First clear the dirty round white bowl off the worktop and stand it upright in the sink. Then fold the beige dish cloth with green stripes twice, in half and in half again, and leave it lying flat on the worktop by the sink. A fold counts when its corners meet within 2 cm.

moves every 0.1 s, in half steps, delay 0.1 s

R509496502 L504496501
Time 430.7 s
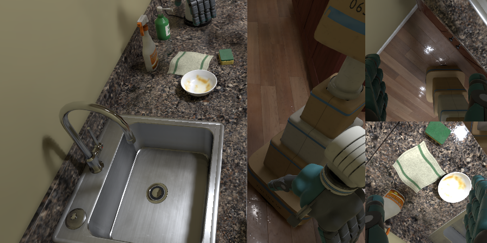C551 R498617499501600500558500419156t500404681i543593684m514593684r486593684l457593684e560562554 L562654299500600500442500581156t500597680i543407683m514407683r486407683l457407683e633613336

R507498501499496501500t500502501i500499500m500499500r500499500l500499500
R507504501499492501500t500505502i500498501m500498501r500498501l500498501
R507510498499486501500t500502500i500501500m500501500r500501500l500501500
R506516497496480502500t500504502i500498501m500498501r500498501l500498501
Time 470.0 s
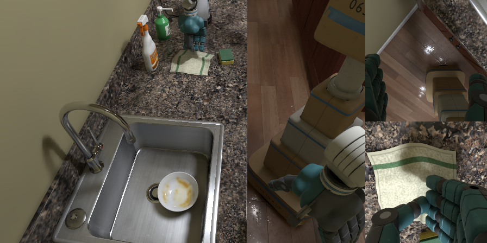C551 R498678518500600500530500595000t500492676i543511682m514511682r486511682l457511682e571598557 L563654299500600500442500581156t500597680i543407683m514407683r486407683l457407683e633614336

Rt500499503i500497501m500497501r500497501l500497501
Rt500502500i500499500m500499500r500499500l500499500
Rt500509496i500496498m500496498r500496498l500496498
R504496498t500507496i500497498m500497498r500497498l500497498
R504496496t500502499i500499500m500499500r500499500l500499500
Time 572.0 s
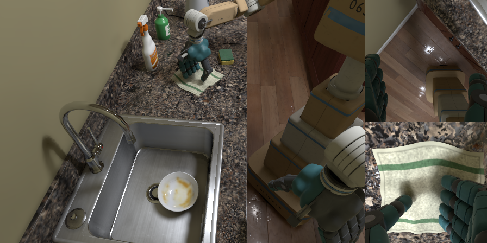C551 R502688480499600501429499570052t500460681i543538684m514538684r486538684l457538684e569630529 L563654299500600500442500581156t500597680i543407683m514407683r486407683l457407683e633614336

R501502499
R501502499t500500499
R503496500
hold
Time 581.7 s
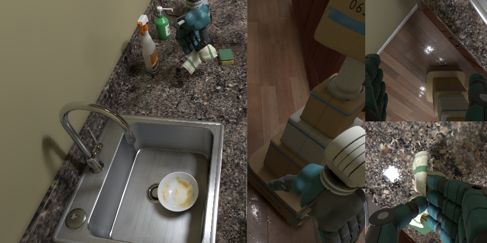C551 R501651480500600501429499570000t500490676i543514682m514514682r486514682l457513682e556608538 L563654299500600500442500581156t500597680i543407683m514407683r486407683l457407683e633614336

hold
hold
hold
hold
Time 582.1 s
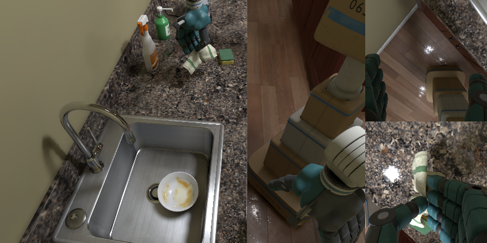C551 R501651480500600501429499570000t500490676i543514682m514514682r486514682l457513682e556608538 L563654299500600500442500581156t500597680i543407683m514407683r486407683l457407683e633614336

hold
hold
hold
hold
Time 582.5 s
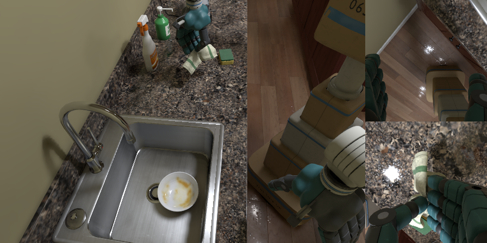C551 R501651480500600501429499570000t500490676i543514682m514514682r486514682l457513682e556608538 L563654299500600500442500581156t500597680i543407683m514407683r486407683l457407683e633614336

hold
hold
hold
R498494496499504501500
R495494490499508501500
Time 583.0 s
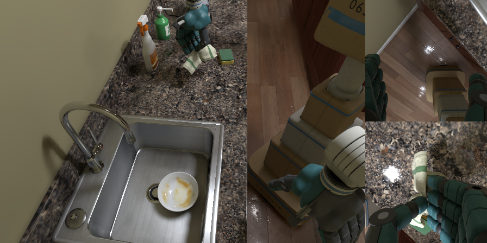C551 R501651480500600501429499570000t500490676i543514682m514514682r486514682l457513682e556608537 L563654299500600500442500581156t500597680i543407683m514407683r486407683l457407683e633614336

R489494485500514500500
R485494478500518500500
R479494473501522501500
R475496471501524501500
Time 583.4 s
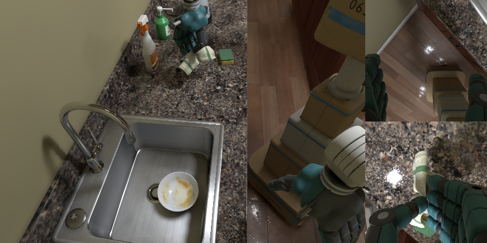C551 R498650476500600501437499578000t500490676i543514682m514514682r486514682l457513682e553612530 L563654299500600500442500581156t500597680i543407683m514407683r486407683l457407683e633614336

R473496473499524501500
R473494473497526503500r500494498
R475494477497524503500
R487496485499514501500
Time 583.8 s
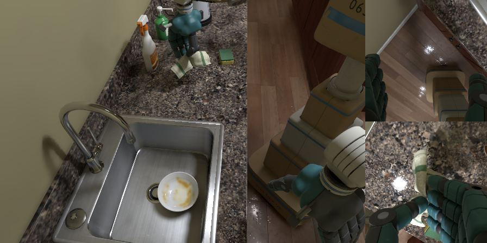C551 R492650470500600500451500587000t500490676i543513682m514513682r486514682l457513682e550614522 L562654299500600500442500581156t500597680i543407683m514407683r486407683l457407683e633614336

hold
R504496501
R503494503500500503500
R504496501
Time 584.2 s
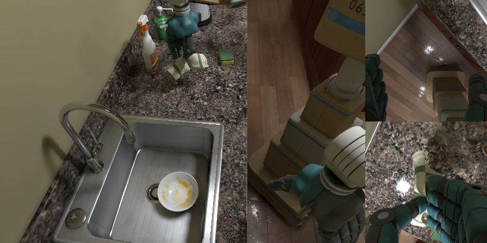C551 R489650468499600500457500590000t500490676i543513682m514513682r486513682l457513682e549614519 L563654299500600500442500581156t500597680i543407683m514407683r486407683l457407683e633614336

hold
hold
hold
hold
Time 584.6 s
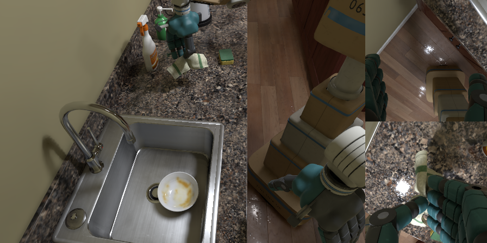C551 R489651468499600500457500590000t500490676i543513682m514513682r486513682l457513682e549615520 L563654299500600500442500581156t500597680i543407683m514407683r486407683l457407683e633614336

hold
hold
hold
hold
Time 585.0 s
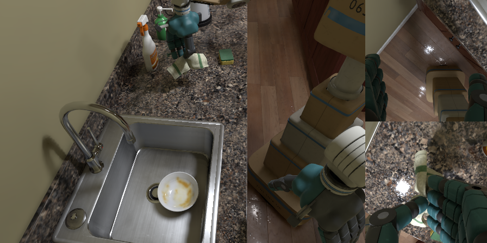C551 R490650468499600500457500590000t500490676i543513682m514513682r486513682l457513682e549615520 L563654299500600500442500581156t500597680i543407683m514407683r486407683l457407683e633614336

hold
hold
hold
hold
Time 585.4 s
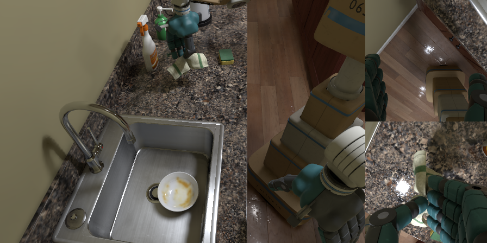C551 R490651469499600500457500590000t500490676i543513682m514513682r486513682l457513682e549615520 L563654299500600500442500581156t500597680i543407683m514407683r486407683l457407683e633614336

hold
hold
hold
hold
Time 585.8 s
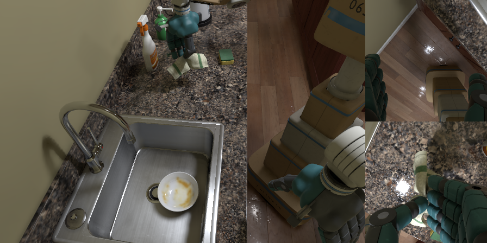C551 R490651469499600500457500590000t500490676i543513682m514513682r486513682l457513682e549615520 L563654299500600500442500581156t500597680i543407683m514407683r486407683l457407683e633614336

hold
hold
hold
hold
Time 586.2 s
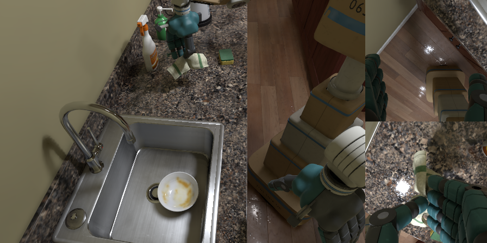C551 R490650469499600500457500590000t500490676i543513682m514513682r486513682l457513682e549615520 L563654299500600500442500581156t500597680i543407683m514407683r486407683l457407683e633614336

hold
R497494500500504500500
R487494499500510500500
R479494497500514500500
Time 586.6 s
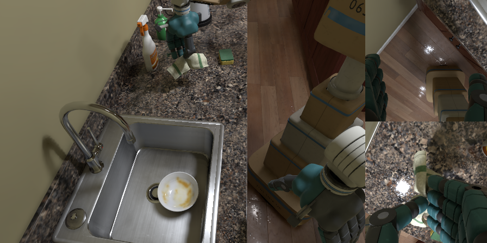C551 R489650469499600500458500591000t500490676i543513682m514513682r486513682l457513682e549614519 L563654299500600500442500581156t500597680i543407683m514407683r486407683l457407683e633614336

R474494493500516500500
R471498487500520500500
R468498484500524500500
R468496481500526500500
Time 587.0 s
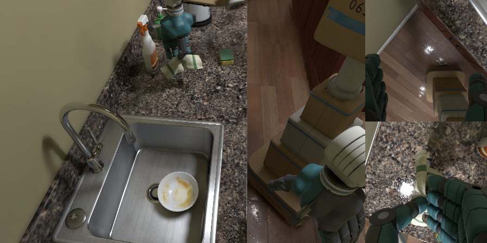C551 R483650467500600500469500595000t500490676i543513682m514513682r486513682l457513682e546613513 L562654299500600500442500581156t500597680i543407683m514407683r486407683l457407683e633614336

R471494479500526503500
R472494477500524503500
R472496477501524501500
R472496474500524500500
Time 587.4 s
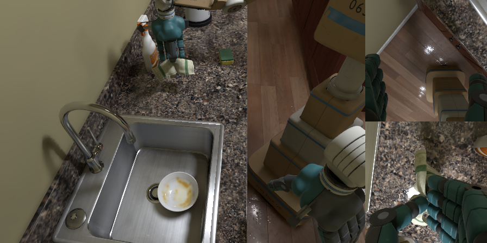C551 R475651463500600500488500599000t500490676i543513682m514513682r486513682l457513682e542612504 L563654299500600500442500581156t500597680i543407683m514407683r486407683l457407683e633614337

R473494473500524503500
R478494471500524503500
R480494471500524503500
R482494467500524503500
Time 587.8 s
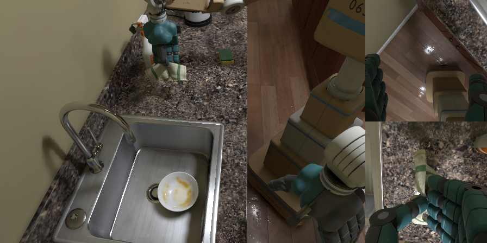C551 R468651457501600500506500600000t500490676i543513682m514513682r486513682l457513682e539608495 L562654299500600500442500581156t500597680i543407683m514407683r486407683l457407683e633614337

R482494464500522503500
R486494462499520501500
R487494467500518503500
R493494475500514503500
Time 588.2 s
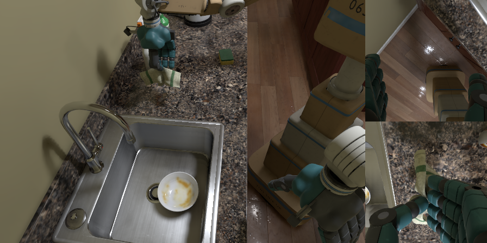C551 R464650449501600500523500597000t500491676i543513682m514513682r486513682l457513682e537604485 L563654299500600500442500581156t500597680i543407683m514407683r486407683l457407683e633614337

R498494485500510500500
R501494493
hold
R507496501500500503500
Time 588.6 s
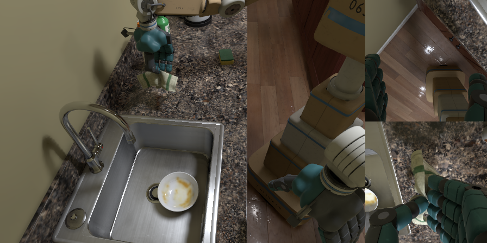C551 R461650445501600500530500595000t500491676i543513682m514513682r486513682l457513682e536601480 L563654299500600500442500581156t500597680i543407683m514407683r486407683l457407683e633614337

hold
hold
hold
hold
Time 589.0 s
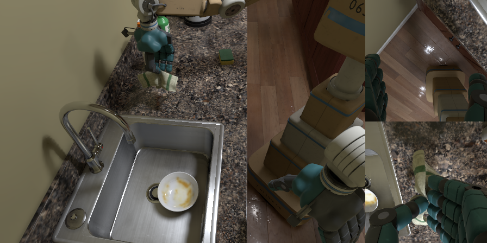C551 R462650445500600500530500595000t500491676i543513682m514513682r486513682l457513682e536602481 L563654299500600500442500581156t500597680i543407683m514407683r486407683l457407683e633614337

hold
hold
hold
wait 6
R507496504
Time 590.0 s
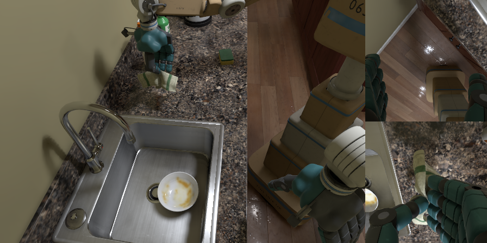C551 R462650445500600500530500595000t500491676i543513682m514513682r486513682l457513682e536602481 L563654299500600500442500581156t500597680i543407683m514407683r486407683l457407683e633614337

R509498511
R512500519
R515500525
R515500531
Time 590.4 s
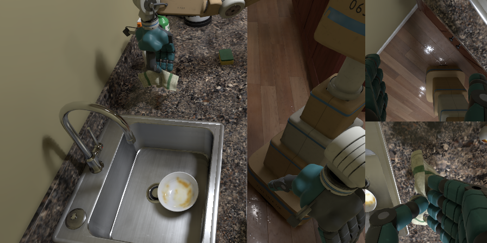C551 R463651448500600500530500595000t500491676i543513682m514513682r486513682l457513682e536604483 L563654299500600500442500581156t500597680i543407683m514407683r486407683l457407683e633614337

R514498532
R517502532499500499500
R518506530
R518506530
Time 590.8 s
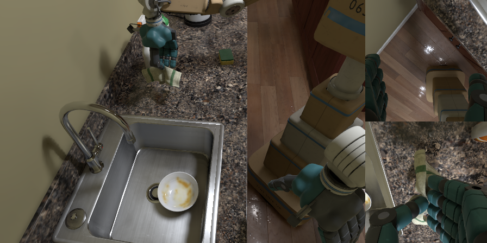C551 R466652456500600500530500595000t500491676i543513682m514513682r486513682l457513682e538608492 L563654299500600500442500581156t500597680i543407683m514407683r486407683l457407683e633614337

R520504532
R523504534
R524504536
R526506537
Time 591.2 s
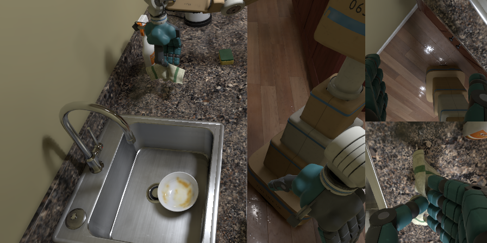C551 R469654462500600500530500595000t500491676i543513682m514513682r486513682l457513682e540610499 L563654299500600500442500581156t500597680i543407683m514407683r486407683l457407683e633614336

R523506534
R517510523
R510516509
R503522494
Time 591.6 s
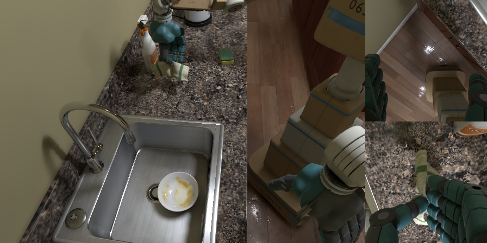C551 R473657468500600499530501595000t500491676i543513682m514513682r486513682l457513682e544613507 L563654299500600500442500581156t500597680i543407683m514407683r486407683l457407683e633614336

R499526483
R496524475
R496520475
R495516473
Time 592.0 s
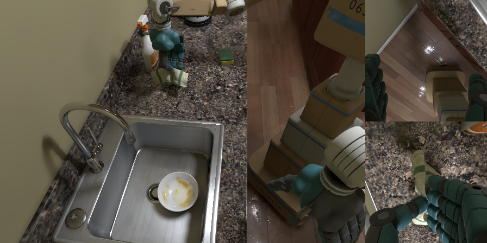C551 R471663464501600499530500595000t500491676i543513682m514513682r486513682l457513682e544615503 L562654299500600500442500581156t500597680i543407683m514407683r486407683l457407683e633614336

R495516473
R496518475
R498518473
R499516477
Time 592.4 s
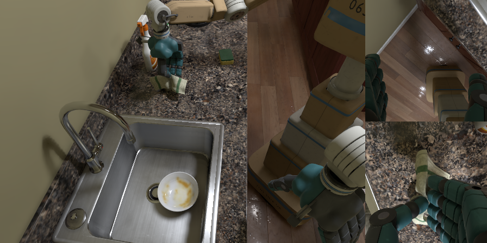C551 R469669458501600500530500595000t500491676i543513682m514513682r486513682l457513682e543616495 L563654299500600500442500581156t500597680i543407683m514407683r486407683l457407683e633614337

R501514482
R502510489
R502504491
R501500496
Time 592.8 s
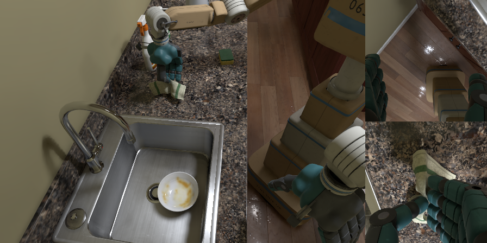C551 R469672455501600500530500595000t500491676i543513682m514513682r486513682l457513682e543616492 L563654299500600500442500581156t500597680i543407683m514407683r486407683l457407683e633614337

hold
hold
hold
hold
